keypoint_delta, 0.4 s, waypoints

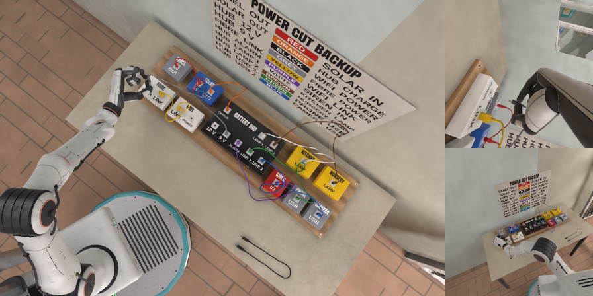R -283 1145 446, 81 39 44, -46 -6 89, 0, tips 25 52 154, 26 78 157, 10 64 91, -14 60 81, -31 59 73. Base. Camera 1277, 0 99 15, 100 0 0

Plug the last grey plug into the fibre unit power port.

R492515498500501500499502500t500504498i501497499m500500500r499501499l501500500 B500500500
